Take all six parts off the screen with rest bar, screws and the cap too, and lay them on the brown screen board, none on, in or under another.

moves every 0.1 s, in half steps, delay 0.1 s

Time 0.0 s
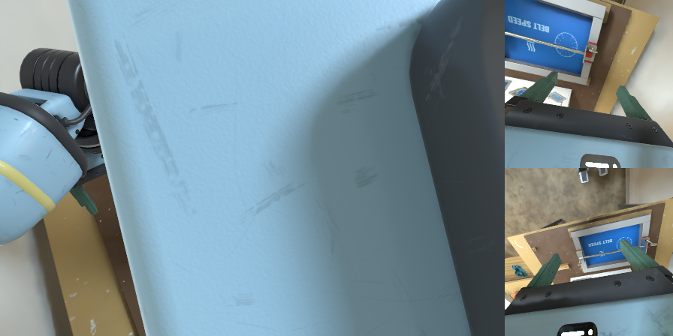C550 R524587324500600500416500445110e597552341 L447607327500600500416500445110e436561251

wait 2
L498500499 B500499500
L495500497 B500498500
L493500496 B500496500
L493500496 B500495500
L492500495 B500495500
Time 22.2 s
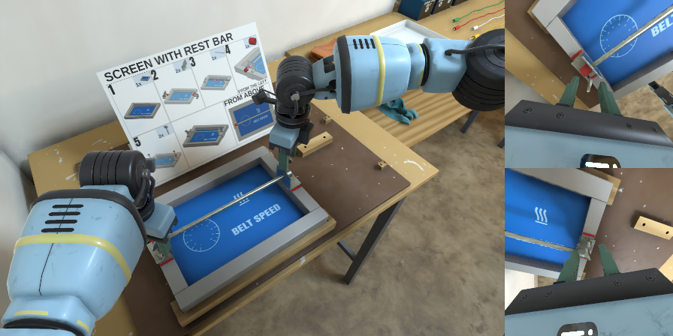C550 R519639370500600500546500589037e594571357 L452639317500600499595500470037e460575242

hold
L500500500
hold
hold
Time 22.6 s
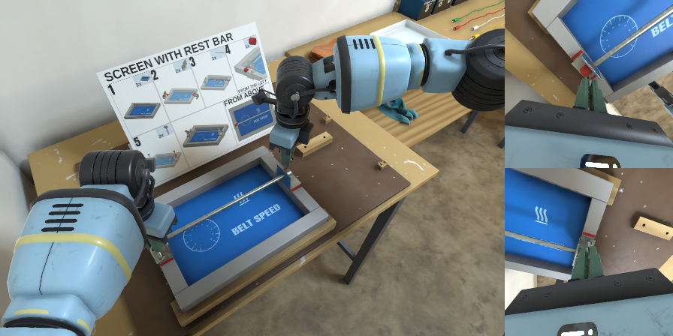C550 R519639370500600500546500589004e594571357 L452639318500600500595500470004e460575242

hold
hold
hold
R500500500500462500500 L500500500500460500500e500492500
R500500500500424500500 L500500500500422500500
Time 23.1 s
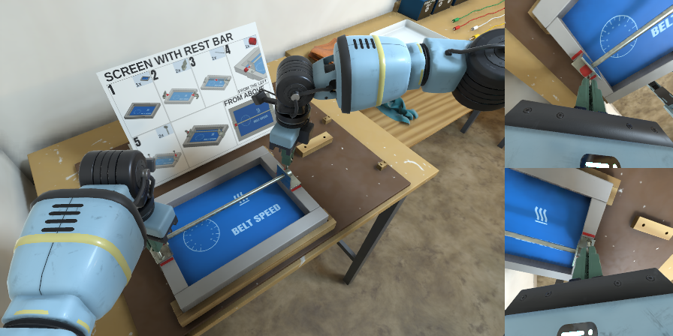C550 R519639371500600500543500590003e594571357 L452639318500600500596500473003e460575242

R500500500499408502500 L500500500500408500500
R500500500499406502500 L500500500500406500500
R500500500500406500500 L500500500500406500500
R500500500500406500500 L500498500500406500500
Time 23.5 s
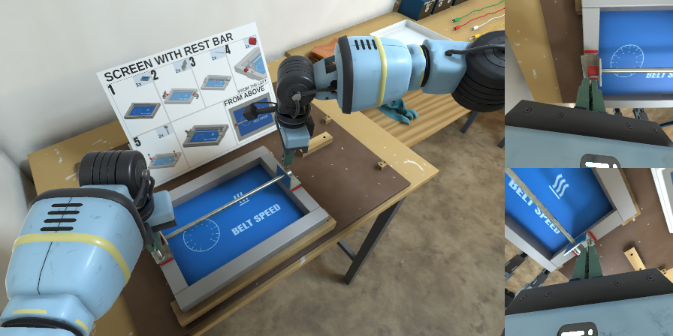C550 R519639370500600500477500597003e594572358 L452639318500600500592500540003e460574242

R500500500498406499500 L500498500500406500500e501492503
R502500501498406499500 L502498501500406500500
R502500501500406500500 L502498501500406500500
R502500501500406500500 L501498503500406500500
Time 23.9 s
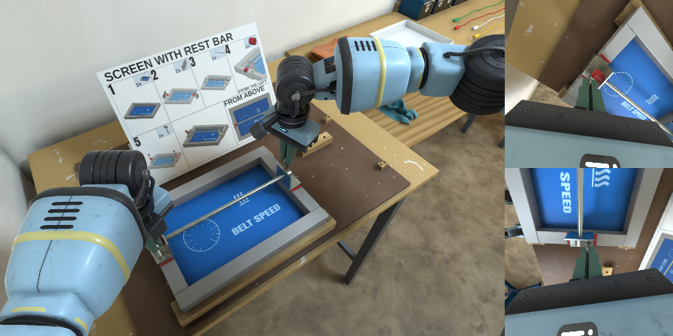C550 R519639371500600500419500559003e594574358 L452639318500600500544500590003e460573242

R500500500500406500500 L501498503500406500500
R500500500500406500500e499498497 L502498501501406498500e500494500
R502500501500406500500 L502498501503406499500
R502500501500408500500 L502498501503408499500
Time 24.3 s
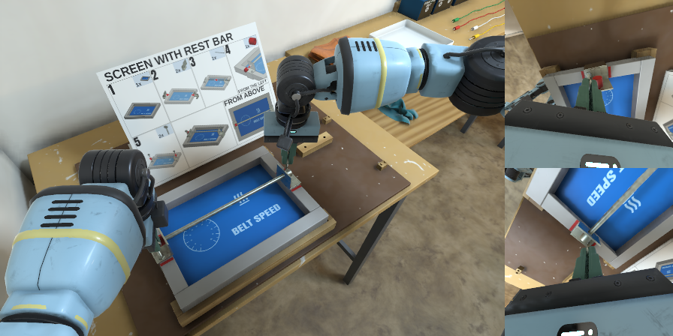C550 R519639371500600500400500493003e595575358 L452639318500600499476501597003e460573242

R501500498500408500500 L502500501500408500500
R500500500500406500500 L502498501501406498500
R498500499500406500500 L502498501501406498500e501492498
R498500499500412500500 L502498501503412499500
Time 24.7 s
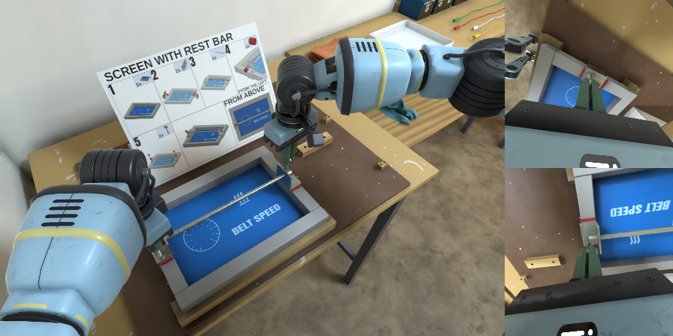C550 R519639371500600500428500431003e595575358 L452639318500600499419500559003e460573242

R499498497502444501500 L502498501503444499500
hold
R498500499
R498500499
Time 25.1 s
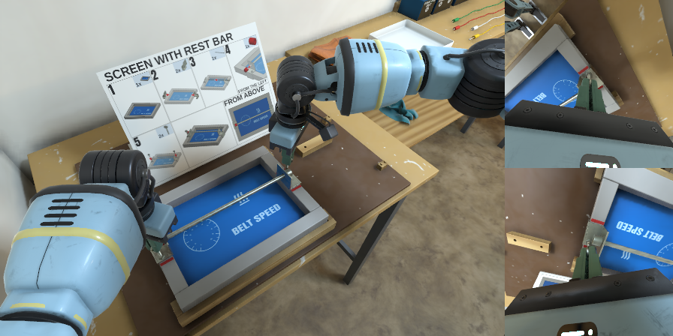C550 R519639371500600501454501411003e595576358 L452639318500600500404500529003e460572242

R498500499499500502534 L502500501501500498534
hold
hold
R500500500500500500500 L498500499
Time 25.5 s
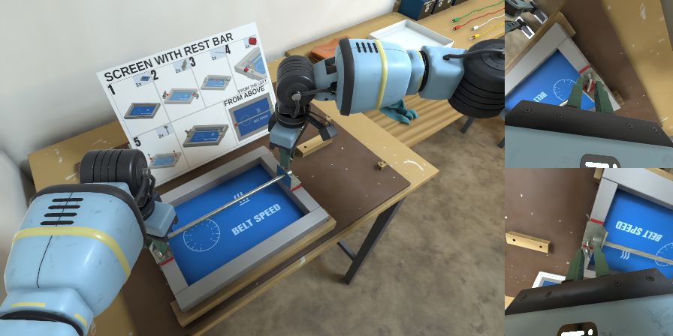C550 R519639370500600500454500411026e595576358 L452639318500600500404500529029e460572242

hold
L500500500
R500500500500508500500 L500500500500508500500
R500500500500544500500 L500500500500544500500
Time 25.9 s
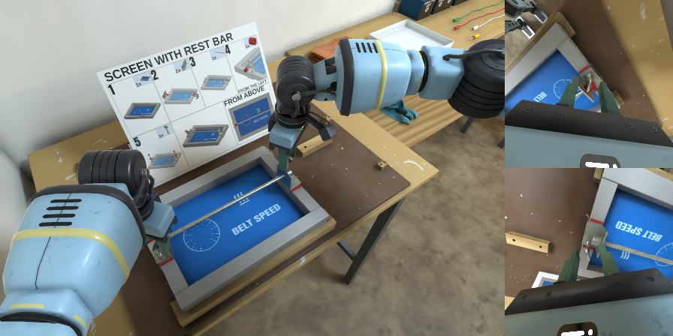C550 R519639370500600500454500411037e595576358 L452639318501600500405501530037e460572242

R500500500500582500500 L500500500500582500500
R502500501500600500500 L498502499500602500500
R502500501500604500500 L498502499500606500500
R502500501500606500500 L500502500502606501500e499498502
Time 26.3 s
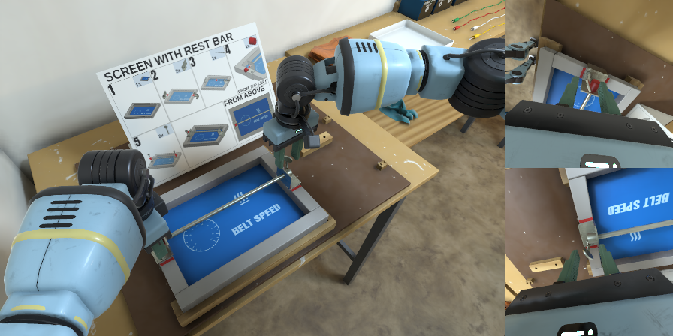C550 R519639370500600500412500453037e595576358 L452639318501600500439501579037e460573242

R500500500500606500500e498490499 L502500501502604501500
R499500502500606500500 L500498500500604500500
R499498502500606500500 L500498500500606500500
R500502500500606500500 L500502500500606500500
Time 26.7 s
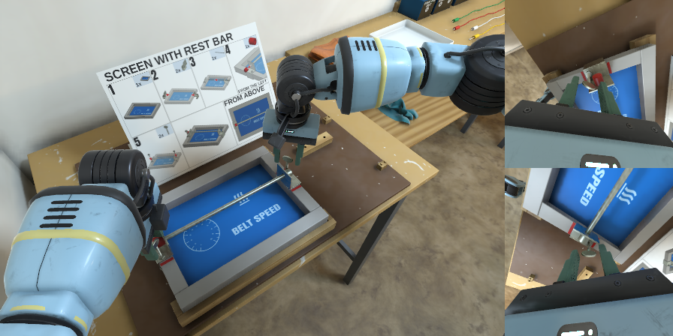C550 R519639371500600500404500530037e594574358 L452638318500600500512500599037e460573242

R500500500500604500500 L499502502500606500500
R500500500500604500500 L499500502500604500500
R499500502500606500500 L502500501500604500500e500498500
R500500500500606500500 L501500498500606500500
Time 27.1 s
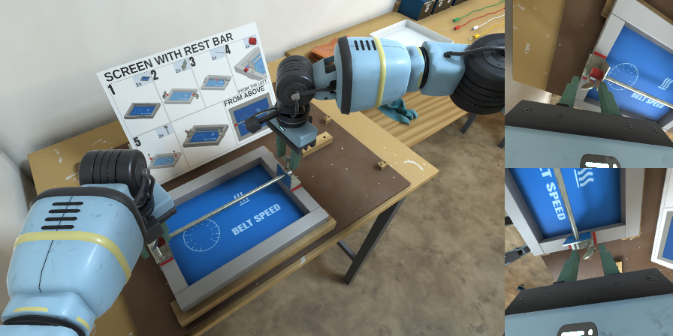C550 R519639371500600500453500588037e594573358 L452639318500600500579500562037e460574242

R501500498500606500500 L500500500500606500500
R503500499500606500500e501486498 L498500499500606500500
R500502500500598500500 L498502499500598500500
R498500499500560500500 L500502500501562498500
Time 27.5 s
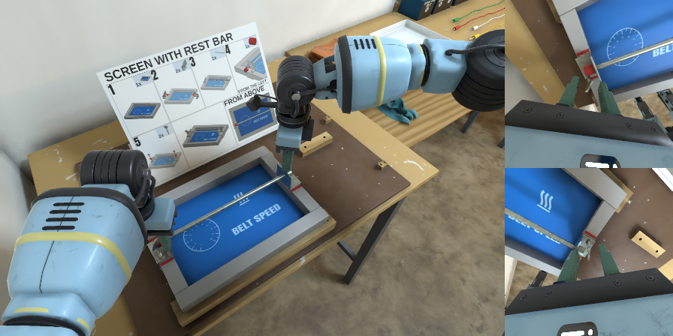C550 R519639371500600500529500596037e594572357 L452639318500600500599500488037e460575242

R500502500500522500500 L500502500
L500498500500502500500
hold
R500500500500500500463 L500500500500500500463
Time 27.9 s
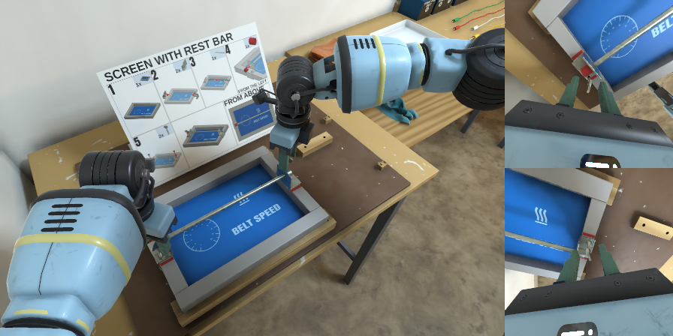C550 R519639371500600500546500589037e594571357 L452639318500600500596500470037e460575242

hold
hold
hold
hold
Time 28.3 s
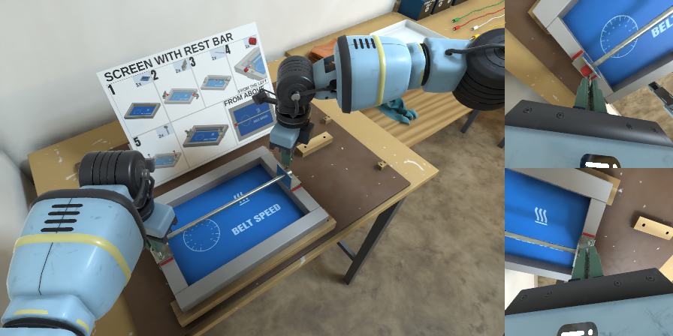C550 R519639371500600500546500589004e594571357 L452639318500600500595500470005e460575242

hold
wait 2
R500500500500460500500 L500500500500462500500
R500500500500422500500 L500498500500422500500
R500500500500408500500 L502498501500406500500e501492503
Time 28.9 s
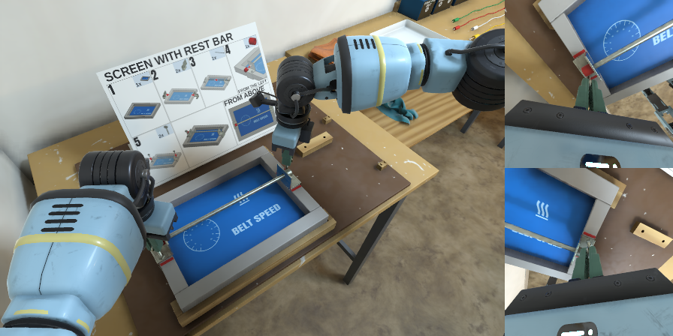C550 R519639371500600500528500596004e594571357 L452639318500600500599500489004e460575242

R500500500500406500500 L502498501500406500500
R500500500500406500500 L502498501500408500500
R498500499500406500500 L500498500500408500500
R498498499500406500500 L500498500500406500500
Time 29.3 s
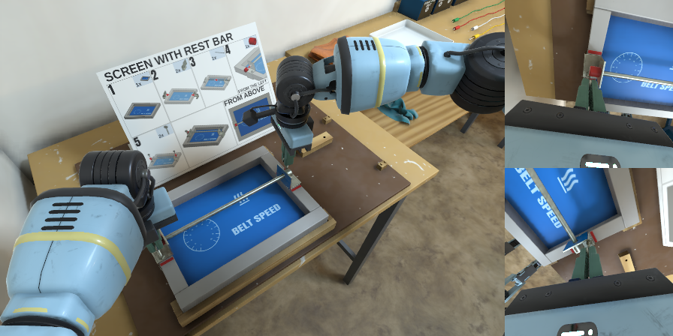C550 R519639371500600500460500592004e594573357 L452639318500600500583500555004e460574242

R500498500499406502500 L500498500500406500500e500492500
R500498500499406502500 L500498500500406500500
R500498500499406502500 L500498500500406500500
R500498500500406500500 L500498500500406500500
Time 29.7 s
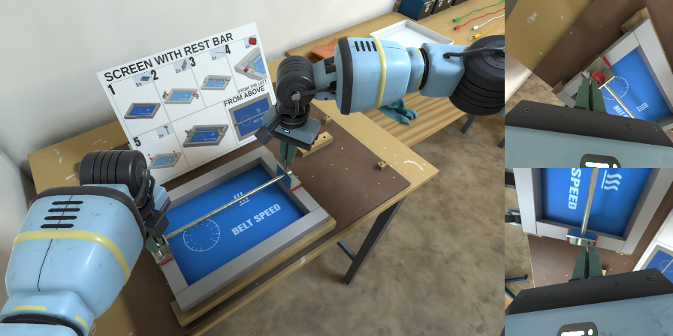C550 R519639371500600500410500544004e594574358 L452639318500600500528500596004e460573242

R500498500500408500500 L500498500500406500500
R500500500500408500500 L500498500500406500500
R500500500500406500500 L500498500500406500500e502492501
R498498499500406500500 L500498500500406500500
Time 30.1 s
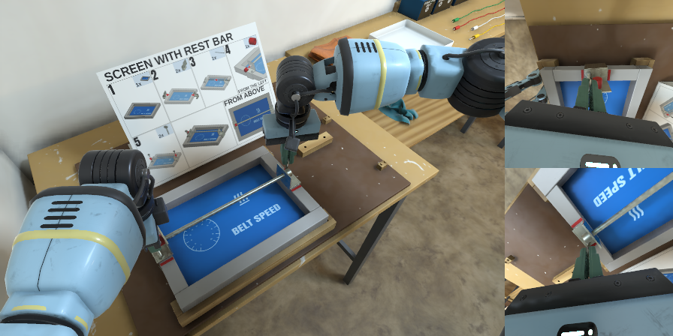C550 R519639371500600500403500477004e595575358 L452639318500600500460500592004e460573242

R498498499500406500500 L500498500500406500500
R499498497497406501500 L501498498500406500500
R501498498497412501500 L503498499500414500500
R501498498500446500500 L503498499500446500500
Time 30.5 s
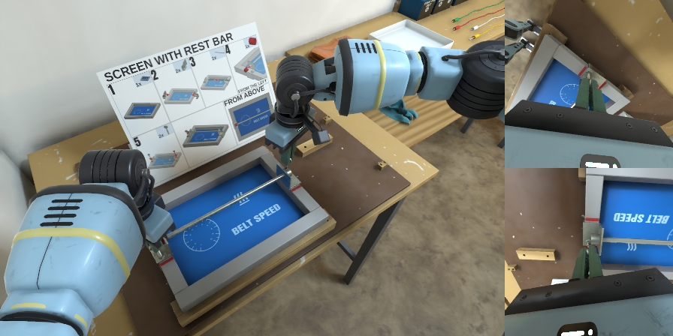C550 R519639371500600500440500420004e595576358 L452639318500600500410500545004e460572242

R501498498500480500500
L500498500501496498500
L500498500
hold
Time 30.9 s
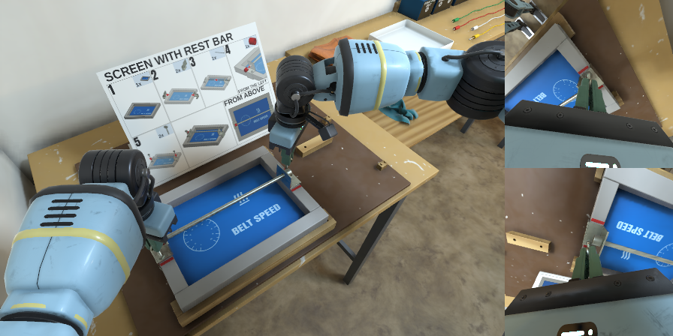C550 R519639371500600500454500411004e595577358 L452639318500600499404501529004e460572242

hold
hold
R501496498 L503496499
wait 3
R500498500500500500533 L500496500500500500533
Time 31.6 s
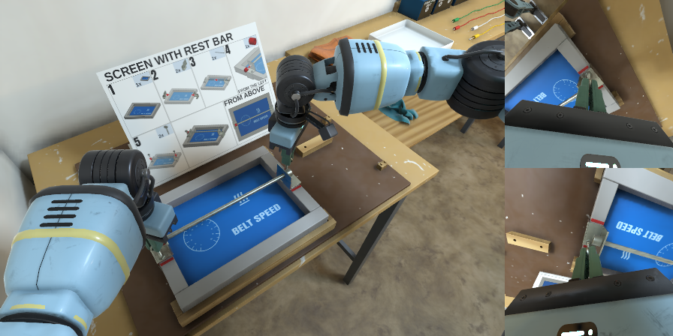C550 R519639371500600500454500411004e595576358 L452639318500600500404500529004e460572242

hold
hold
hold
hold
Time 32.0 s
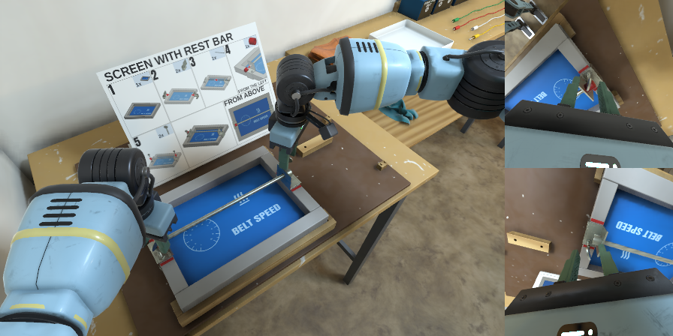C550 R519638370500600500454500411037e595576358 L452638318500600500404500529037e460572242

R500500500
R501500498500524500500 L501500498500524500500
R501500498500566500500e502490501 L503500499500566500500e501496498
R500500500500594500500 L502502501500594500500
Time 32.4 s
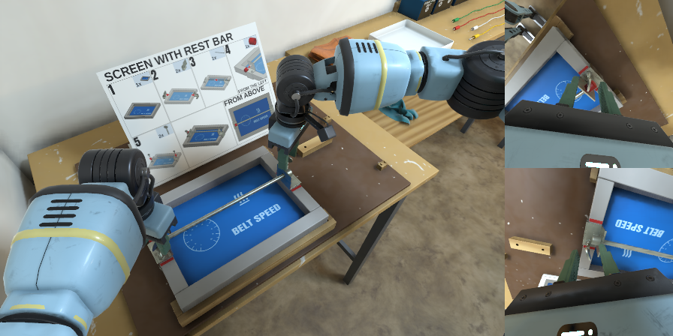C550 R519639370500600500443500418037e595576358 L452638318500600499409500542037e460572242

R499500502500604500500 L500500500500604500500
R499500502500606500500 L500500500500606500500
R500498500500606500500 L500500500501606498500
R500498500502604501500 L500500500501604498500e500498500
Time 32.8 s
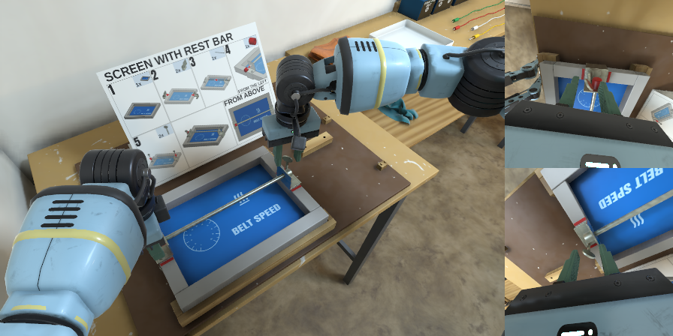C550 R519639371500600500402500481037e594575358 L452638318500600500464500593037e460573242

R500500500502604501500 L500500500500604500500
R500500500500606500500 L500498500502606501500
R499500502500606500500 L500500500500606500500
R500498500500606500500 L498500499500606500500
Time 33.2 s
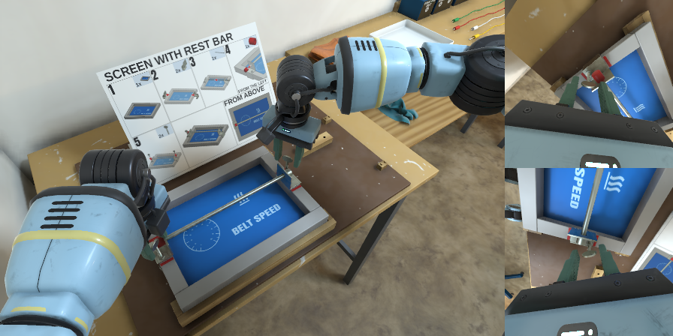C550 R519639371500600500417500556037e594574358 L452638318500600500540500591037e460573242

R500498500500606500500 L500500500500606500500
R500500500500606500500e501488498 L500500500500606500500e500498500
R500502500500604500500 L500500500500604500500
R500502500500604500500 L500500500500604500500
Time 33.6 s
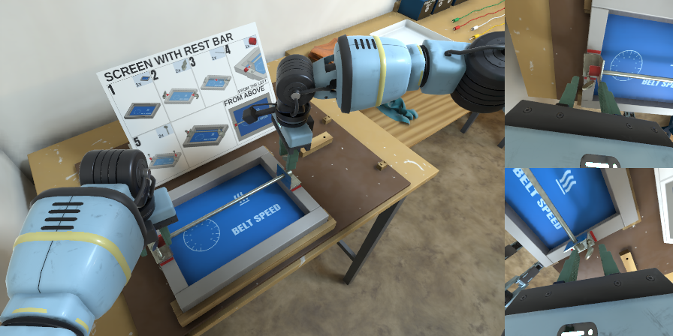C550 R519639371500600500481500598037e594573358 L452639318500600499593500536037e460574242

R500500500502606501500 L500498500500606500500
R500500500502582501500 L500500500500582500500
R500500500500540500500 L500500500501540498500
hold
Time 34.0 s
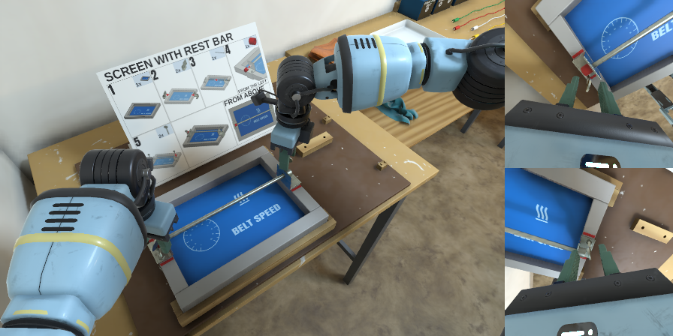C550 R519639371500600500545500590037e594571358 L452638318500600500596500472037e460575241

L498500499500500500500
hold
L500500500
hold
L501500503
hold
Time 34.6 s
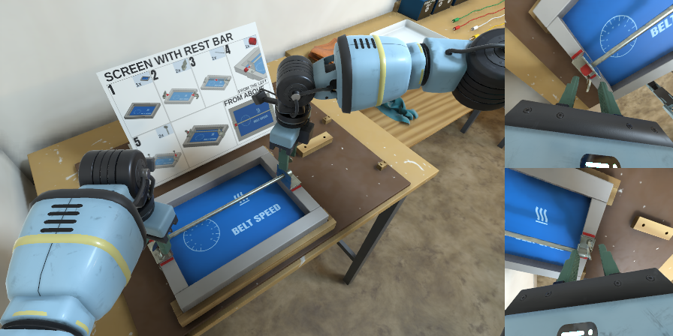C550 R519639371500600500546500589037e594571357 L452638318500600500596500471037e460575241

hold
hold
R500502500500500500463 L498500499500500500463
hold
hold
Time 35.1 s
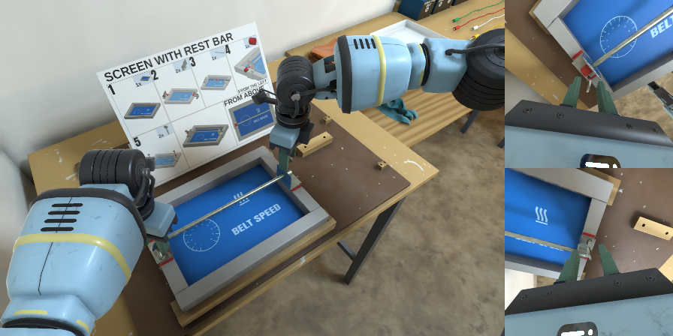C550 R519639371500600500546500589028e594571357 L452638318500600500596500471023e460575242

hold
hold
R500498500
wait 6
R500496500500462500500 L500500500500462500500e502492501
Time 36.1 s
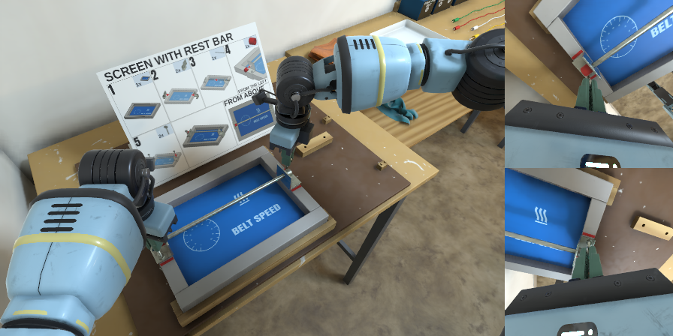C550 R519639371500600500546500589004e594571357 L452638318500600500596500471003e460575241

R500496500500424500500 L500500500500422500500
R500496500500408500500 L500500500500408500500
R500498500500406500500 L500500500500408500500
R500496500500406500500 L500500500500406500500
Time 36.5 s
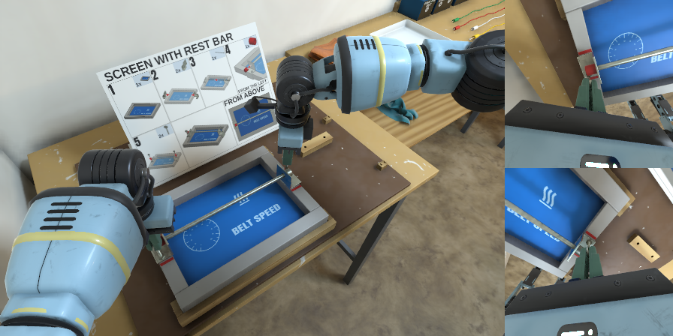C550 R519639371500600500503500600004e594572357 L452638318500600500599500515003e460574242

R500496500500406500500 L500500500500406500500e501494503
R500496500497406501500 L500500500500406500500
R500496500499406502500 L500500500500406500500
R500496500500406500500 L501500498500406500500
